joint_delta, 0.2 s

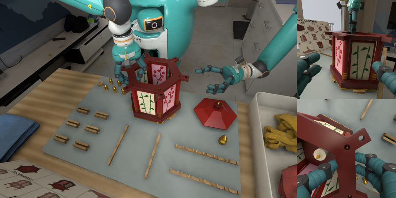R joints 116 32 -90 94 108 -76 142, 416 41 977, -2 1 -100, 50 -86 -2, 25, tips 0 -22 145, 12 20 146, -12 20 146. L joints 86 97 -147 115 -131 -73 -89, 301 296 935, 50 -86 0, -86 -50 0, 89, tips 0 54 145, 12 -53 146, -12 -53 147. Torso joints 467. Base. Camera 796 265 1340, -62 -27 -74, -33 94 -7

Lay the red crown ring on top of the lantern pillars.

R499501500500500501499508t500495500i500504500m500505500 L500500500500500500500501t500500500i500499500m500499500 B500500500
